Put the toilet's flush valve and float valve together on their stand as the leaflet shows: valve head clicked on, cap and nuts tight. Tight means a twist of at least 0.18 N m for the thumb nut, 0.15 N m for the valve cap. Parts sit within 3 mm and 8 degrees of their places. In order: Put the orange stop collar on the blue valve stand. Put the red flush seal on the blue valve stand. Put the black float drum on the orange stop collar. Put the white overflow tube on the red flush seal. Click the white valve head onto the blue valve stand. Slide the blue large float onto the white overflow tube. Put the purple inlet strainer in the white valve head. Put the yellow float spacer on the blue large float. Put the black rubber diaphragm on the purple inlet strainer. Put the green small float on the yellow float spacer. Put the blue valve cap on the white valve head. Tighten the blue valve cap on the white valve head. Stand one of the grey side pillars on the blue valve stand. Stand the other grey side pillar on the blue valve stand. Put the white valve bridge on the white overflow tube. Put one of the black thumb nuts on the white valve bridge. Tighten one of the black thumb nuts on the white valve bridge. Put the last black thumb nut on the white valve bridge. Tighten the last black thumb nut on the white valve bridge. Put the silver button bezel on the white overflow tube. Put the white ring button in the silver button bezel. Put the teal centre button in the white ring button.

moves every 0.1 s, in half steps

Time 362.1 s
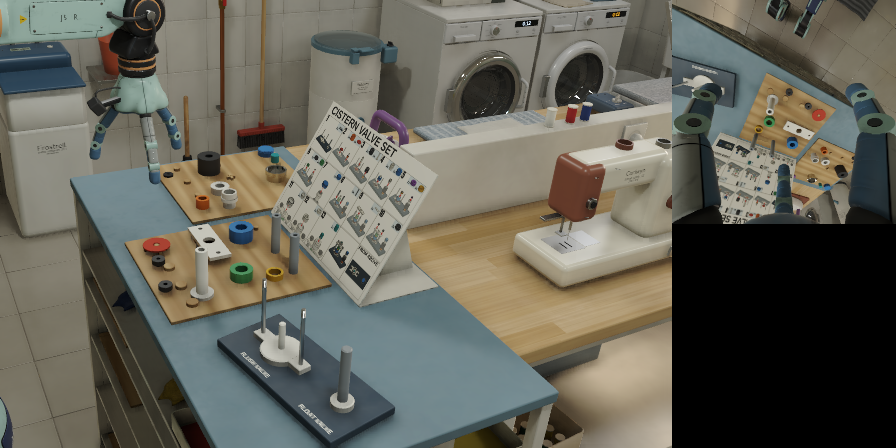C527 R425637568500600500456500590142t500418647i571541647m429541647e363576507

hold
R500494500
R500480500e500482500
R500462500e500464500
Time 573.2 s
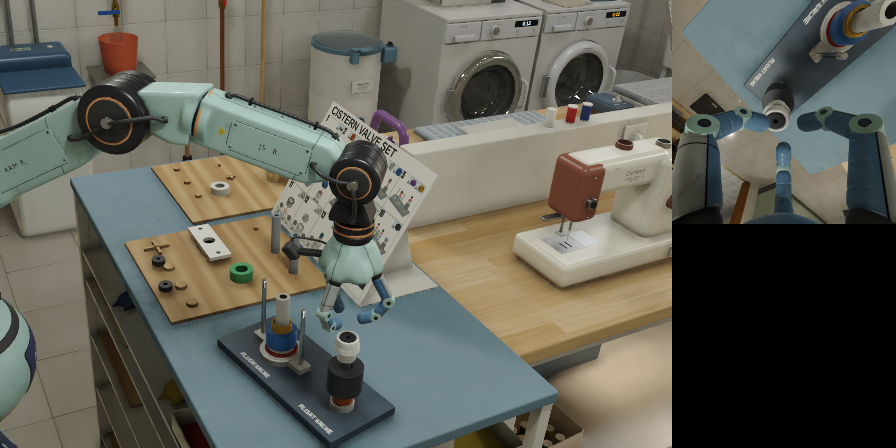C527 R514672508500600499558500582034t500474633i522512632m478512633e429598524

R461496572500506500500
R455502583500506500500t500498500i502501500m498501500
R455504583502506500500
R453504580502506500500t500498500i502501500m498501500
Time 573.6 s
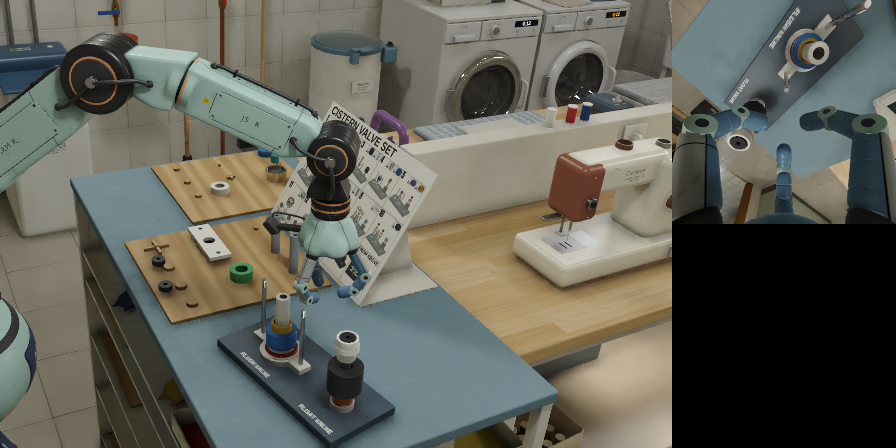C527 R506672523501600499561500579038t500473632i524514632m477513633e421587533

R452504578500508502500
R451504580500508502500t500498500i502501500m498501500
R455504583502506500500
R457504583502506500500t500498500i502501500m498501500
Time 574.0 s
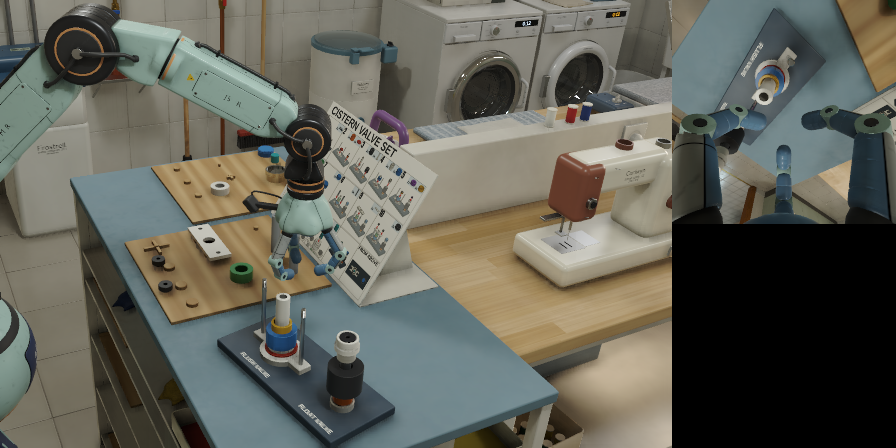C527 R495673543501600500566500575043t500470632i526515633m474515633e413580541

R460506580500506502500
R460506580500506502500t500498501i502501501m498501501
R457506581502506500500
R455506581502506500500t500498502i502501502m498502502
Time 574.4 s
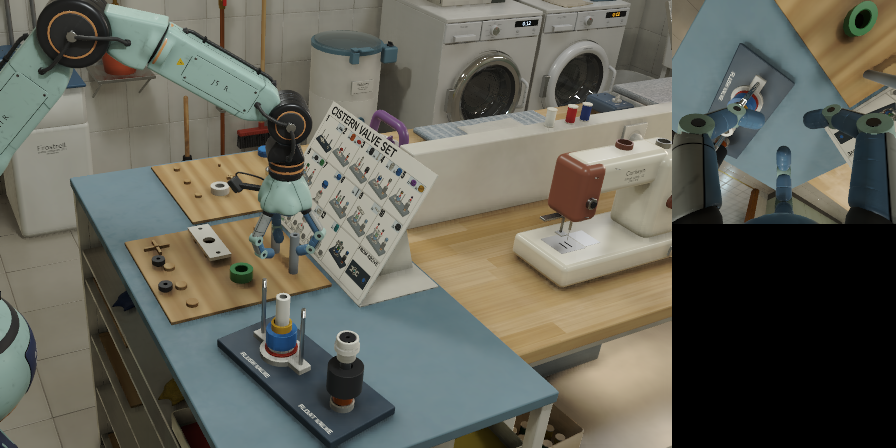C527 R487675559500600499569501573047t500469633i527516633m473515633e408576548

R458514579502506500500t500498501m498501501
R460520576500506500500t500497503i502502503m497502503
R459524573500506500500m498501502
R455526575502506500500t500498502i503502503m497502503
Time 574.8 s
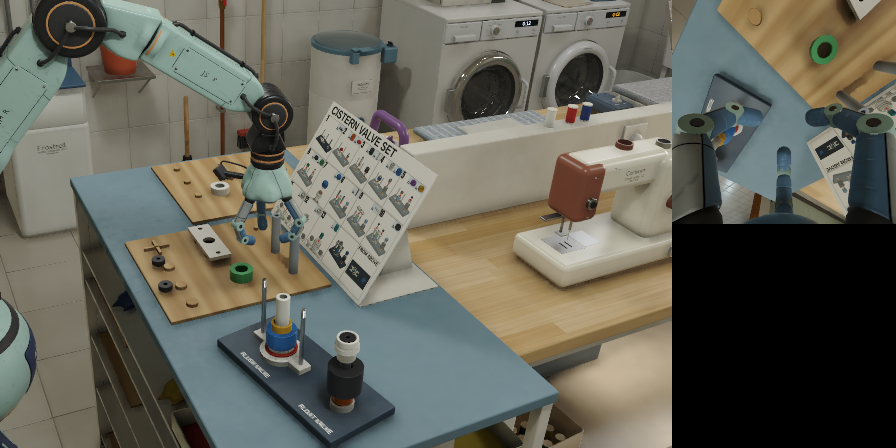C527 R478678576501600499572500569052t500466636i530517636m470517636e404575554

R455532573502506502500t500498502i502501502
R461536572502506502500t500498502i502501503m498501503
R465538562502504500500t500497502
R469540551500504500500t500499501i501501502m499501502
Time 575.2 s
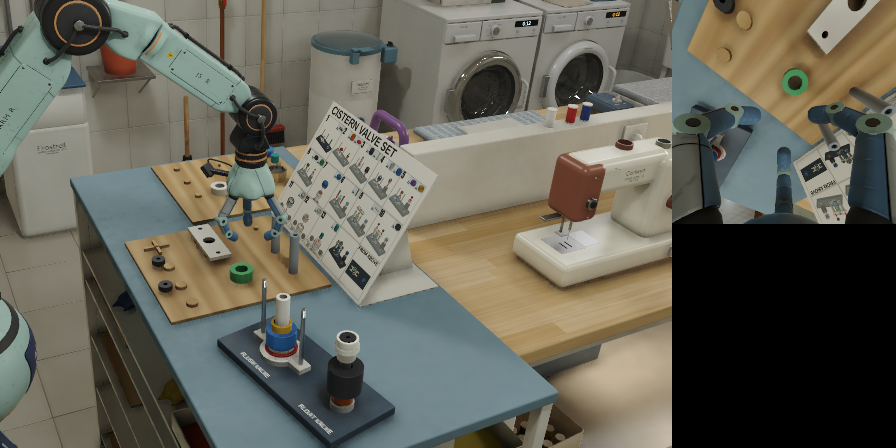C527 R468686594500600499575500566059t500463639i533519639m467519639e403577561

R478542530t500500501
R489542516
R495538507502500498500t500499501
R497532504m500500501
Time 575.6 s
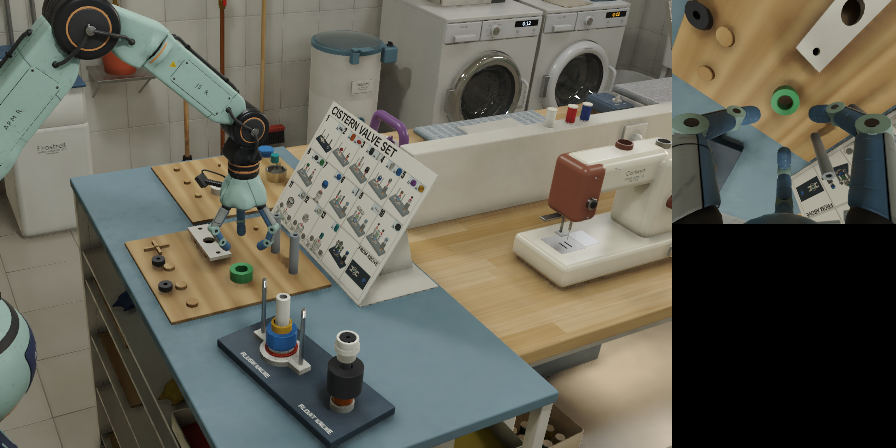C527 R465695599500600499576500565060t500463640i533520640m466520640e405580564

R498520502t500498501
R498510502t500499501
R498504502
hold
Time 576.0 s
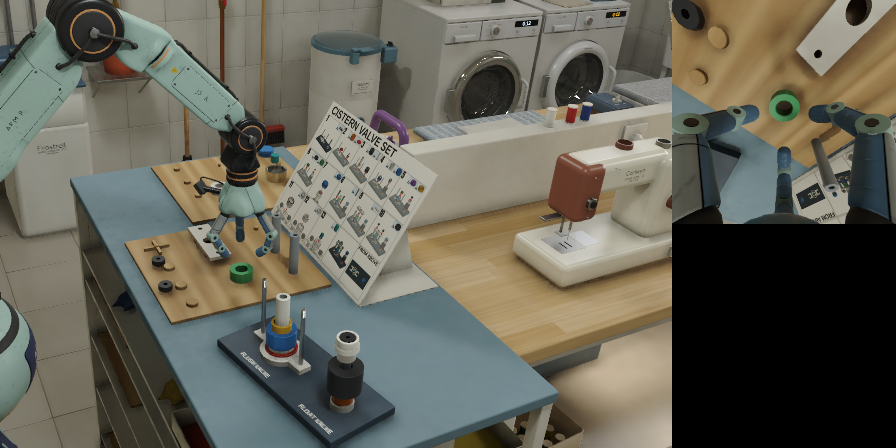C527 R465698599500600500576500565062t500461641i533520640m466520641e406581565

hold
Ri501500501
Rt500494503i506503504m495503503
Rt500480507i517509507m483509507
Rt500469507i528516507m471516507
Rt500468503i529516503m471517503
